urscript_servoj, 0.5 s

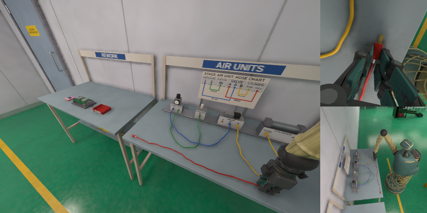R joints 153 9 -17 138 -16 -13 95, 473 -378 28, 0 -6 -100, -99 15 -1, 14. Torso joints 580. Base. Camera 137 24 599, 81 24 -54, 28 -96 0
servoj([2.6695, 0.1580, -0.2991, 2.4119, -0.2834, -0.2217, 1.6585])
rq_move(224)
set_torso([0.580])
set_base([0.000, 0.000, 0.0000])

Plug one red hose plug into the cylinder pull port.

servoj([2.7912, 0.1807, -0.3679, 2.3731, -0.4946, -0.1950, 1.5022])
rq_move(254)
